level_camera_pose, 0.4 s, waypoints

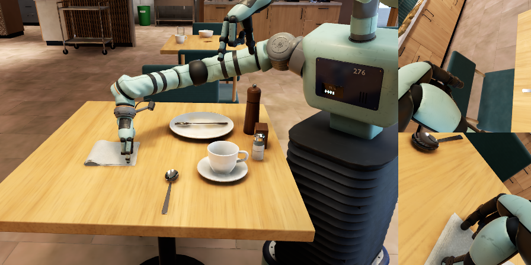R -210 478 841, 0 100 0, 2 0 -100, 27, tips 12 12 104, 13 67 105, 5 37 63. L 77 129 646, -1 100 1, 74 0 67, 57, tips 13 8 104, 13 -86 105, 5 -36 62. Camera 492, 0 43 90, 100 0 0
R448620460500600500502500400027t500500500i500500500m500500500 L519532411499600501574500567057t500500500i500500500m500500500

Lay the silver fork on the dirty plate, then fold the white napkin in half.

R460621464501600500523500403028t501499500m500501500 L515548424491599512576499565043t500489502i500511502m500500499
